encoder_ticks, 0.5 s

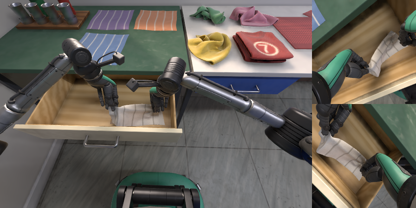R joints 65 27 -66 112 48 -91 56, 432 16 717, -38 0 -92, 88 30 -37, 0, tips 13 49 120, 21 53 125, 4 52 124, -13 49 122, -27 51 109. L joints 49 47 -36 114 64 -104 50, 434 184 740, -61 -12 -78, -79 -1 62, 0, tips 16 -37 126, 23 -51 126, 4 -51 127, -12 -47 122, -28 -49 109. Torso joints 133. Base. Camera 198 3 1151, 52 3 -85, 4 -100 -1
2789,2355,1295,3326,2590,1014,2690,0,13,49,120,21,53,125,4,52,124,-13,49,122,-27,51,109,2606,2587,1635,3344,2771,862,2617,0,16,-37,126,23,-51,126,4,-51,127,-12,-47,122,-28,-49,109,133,0,0,2048

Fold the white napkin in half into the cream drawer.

2789,2356,1293,3328,2581,1018,2693,0,17,59,116,20,42,120,4,48,122,-13,51,122,-27,53,109,2606,2587,1635,3344,2771,862,2617,0,18,-65,114,19,-35,119,5,-43,122,-12,-47,122,-28,-49,109,133,0,0,2048
